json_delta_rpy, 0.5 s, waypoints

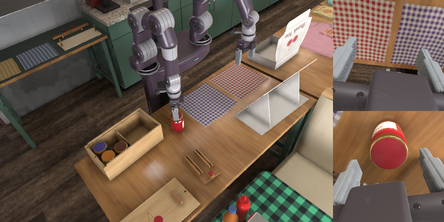R 267 -179 135, 0 0 -100, 77 -64 0, 92. L 328 264 282, 0 0 -100, 0 -100 0, 94. Base. Camera 1033 -702 1092, -60 36 -71, 60 79 -10

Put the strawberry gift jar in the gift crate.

{"right": {"position": {"x": -0.3, "y": -0.4, "z": -26.8}, "rotation": {"roll": 0.0, "pitch": 0.1, "yaw": 0.0}, "grip": 0.91}, "left": {"position": {"x": -0.1, "y": 0.1, "z": 0.0}}, "base": {"forward": 0.1, "left": 0.0, "turn_left": 0.0}}
